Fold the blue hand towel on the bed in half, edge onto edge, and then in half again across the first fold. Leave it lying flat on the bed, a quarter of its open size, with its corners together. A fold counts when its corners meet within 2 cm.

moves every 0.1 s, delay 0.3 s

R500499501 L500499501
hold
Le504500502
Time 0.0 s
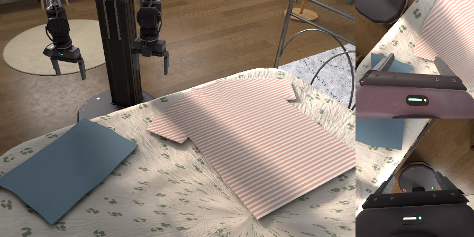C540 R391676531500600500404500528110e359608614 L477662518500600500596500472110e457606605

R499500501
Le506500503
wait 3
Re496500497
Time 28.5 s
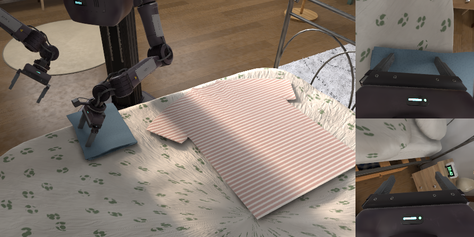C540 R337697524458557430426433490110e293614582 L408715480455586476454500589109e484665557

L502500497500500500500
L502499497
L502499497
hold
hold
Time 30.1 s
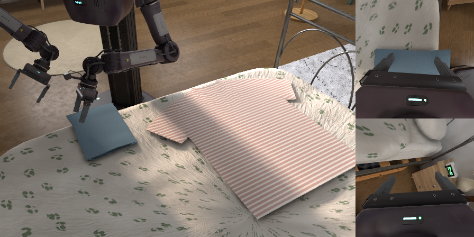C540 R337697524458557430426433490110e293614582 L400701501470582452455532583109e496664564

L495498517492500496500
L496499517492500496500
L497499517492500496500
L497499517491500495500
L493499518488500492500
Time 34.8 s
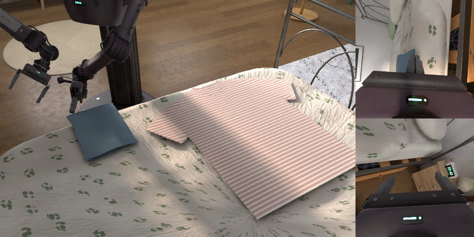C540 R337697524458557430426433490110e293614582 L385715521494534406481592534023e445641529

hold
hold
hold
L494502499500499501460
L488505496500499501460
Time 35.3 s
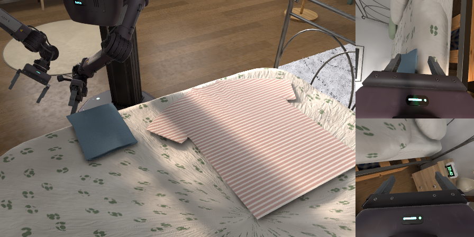C540 R337697524458557430426433490110e293614582 L386714521494534406482592534075e445641528

L485506492500500500460
L483505489
L484504487
L488503486500500500460
L493502487500500500460
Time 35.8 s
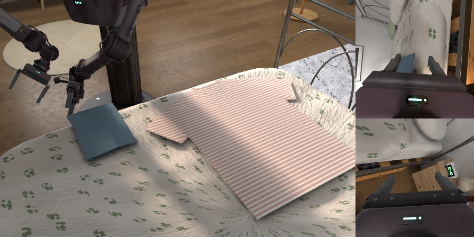C540 R337697524458557430426433490110e293614582 L380716518495534406481592534069e442643531

L498501489500500500465
L503500491
L506500493
L507500497
L508500500
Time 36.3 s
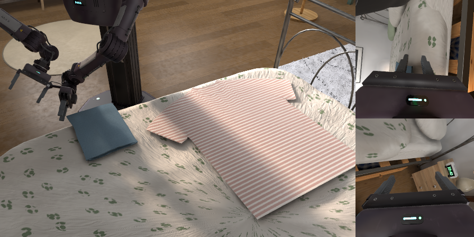C540 R337697524458557430426433490110e293614582 L375718512495534406481592534025e441643531

L508499502501500501500
L508499503
L508499503
L508500503
L508500503
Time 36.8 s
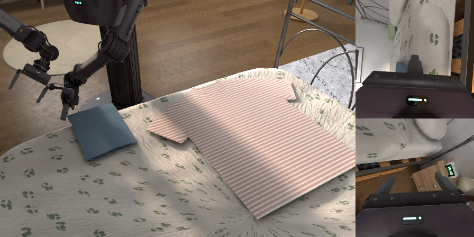C540 R337697524458557430426433490110e293614582 L379718511495533406481592534000e443642530

R501499500 L508499504
L507499503
L506499502
hold
hold
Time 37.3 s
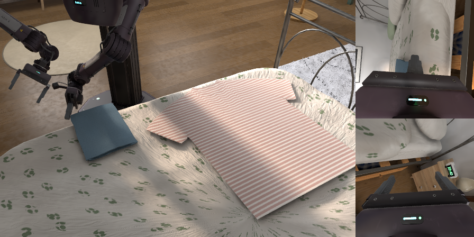C540 R337697524458557430426433490110e293614582 L383718512495534406481592534000e445641529

hold
L496499501500500500540
L492499502500500500540
L492497503500500500540
L495494505500500500540
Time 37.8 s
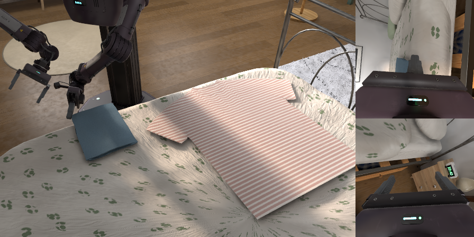C540 R337697524458557430426433490110e293614582 L383718513495534406481592534000e445641529

L499493508500500500540
L504493509500500501540
L509494508500500501540
L511495506500500500532e502495496
L508497504e500496497
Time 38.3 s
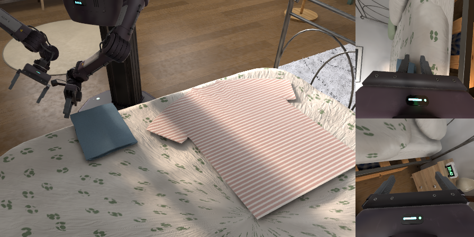C540 R337697524458557430426433490110e293614582 L381716516495534406481592534043e444641529

hold
hold
hold
L504500498
L507500496499500500500
L510500495
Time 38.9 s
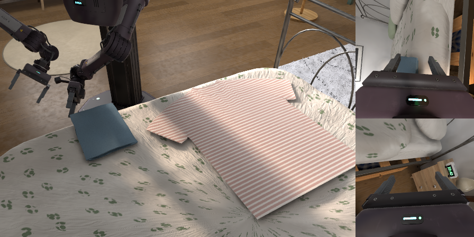C540 R337697524458557430426433490110e293614582 L384715518495534406481592534075e445640528

L511500495
L510500495
L509500495
hold
L502499500
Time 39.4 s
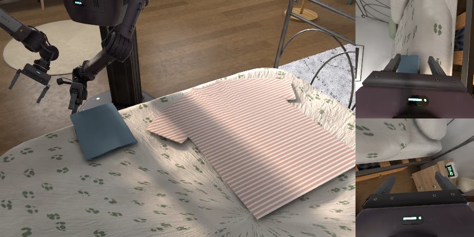C540 R337697524458557430426433490110e293614582 L388715515495533406481592534075e447638526

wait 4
L501499500
hold
L501500500
L501500500
hold
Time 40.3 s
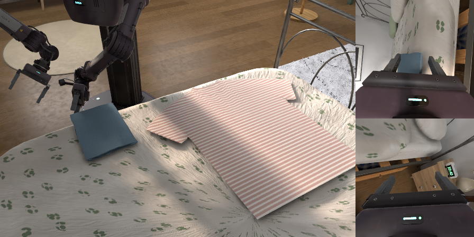C540 R337697524458557430426433490110e293614582 L390715514495533406481592534075e448638526

hold
L501499500500500500460
L501499500500500500460
L501499501500500500460
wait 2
L501500500500500500460
L501500500500500500460
L500499500500500500467
hold
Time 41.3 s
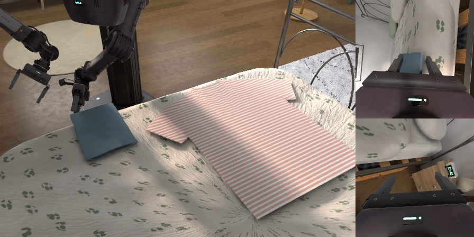C540 R337697524458557430426433490110e293614582 L390715514495534406481592534047e448638526

hold
L501500501
hold
hold
L501499500
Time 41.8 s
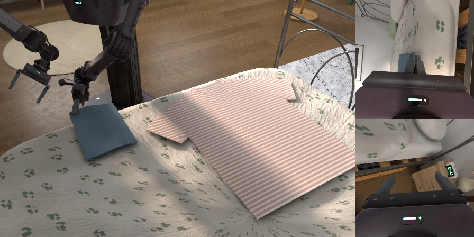C540 R337697524458557430426433490110e293614582 L390715514495534406481592534006e448638526

hold
hold
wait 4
Le503503501
Le506506502
Le506508503
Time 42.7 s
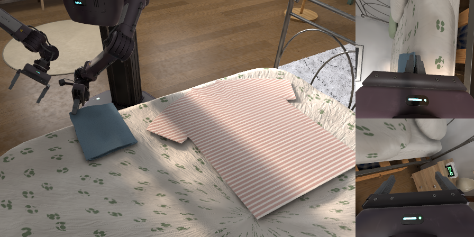C540 R337697524458557430426433490110e293614582 L390715514495534406481592534006e448638526

Le505508504
Le504508505
Le503509505
Le502510506
Le501510506
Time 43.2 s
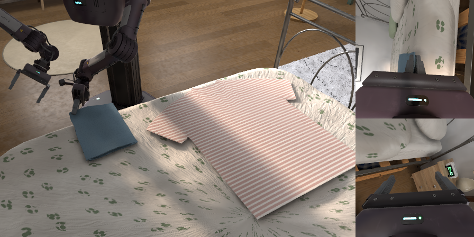C540 R337697524458557430426433490110e293614581 L390715514495534406481592534006e451641527

Le501510507
Le500511509
Le499512510
L501497501501500501500e502509507
L501490500504500503500e510502499
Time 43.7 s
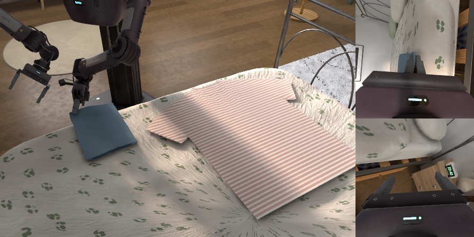C540 R337697524458557430426433490110e293614581 L390715514495534406481592534006e452647531

L501483499508500505500e519496493
L503477496510500506500e525492491
L504474494512500507500e529490491
L505473491513500508500e532489491
L507473488514500508500e534487492
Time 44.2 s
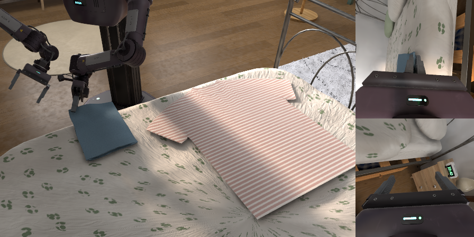C540 R337697524458557430426433490110e293614582 L390708513492543410475586544006e460648531

L510472483515500508500e536484493
L512472479516500509500e535478491
L514475475517500510500e536466488
L515478472518500510500e539459490
L516481469518500510500e542463498
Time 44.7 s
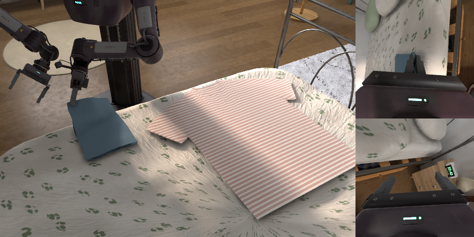C540 R337697524458557430426433490110e293614581 L395694505484565426463566566006e480640527

L517485467518500511500
L519492465519501511500
R504499497500499499500 L519497464519501511500
R516497487503495495500 L518502465519501511500
R528496476505491491500e505493491 L517508466519500510500
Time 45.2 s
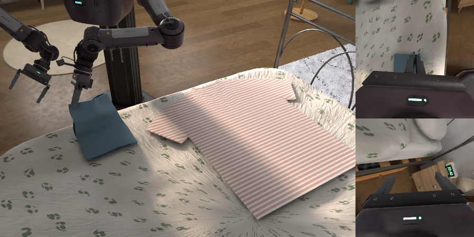C540 R337697524458557430426433490110e293614581 L404685486469582452454532583006e501623527

R536496470507489488500e508490485 L516514469518500510500
R543495466508487486500e510487483 L515518473518500510500
R549495465509485484500e511488484 L513520477517500510500
R554496465509483482500e513491483 L510522480516500510500e477503489
R558497466510483481500e516496481 L508525485515500509500
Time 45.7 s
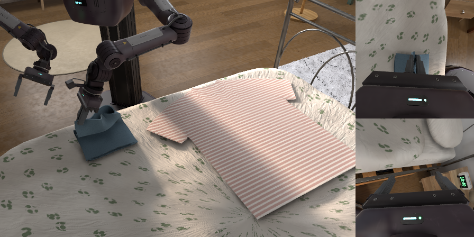C540 R353696510481570431419449471110e296610576 L413691468453586482452492587006e502622528

R560497468510482481500e520503480 L506525488514500508500
R562498472510482481500e523508479 L505526493514500507500
R562499477509484482500e528510477 L503523496512500506500
R559501481506489488500e535512475 L502520498510499505500e444500488
R556504485503494494500e540513475 L502516499508499504500e446502493
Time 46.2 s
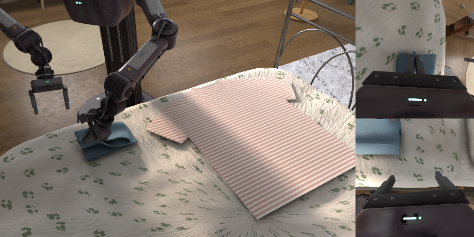C540 R385695491527580447423486438110e306609565 L417705459439579507457459580006e486624521

R554508488501497497500e544513477 L502506499e463503498
R551511490e545514481
R545511492e542513486 L501499503500500500500
R537509495
R520505498
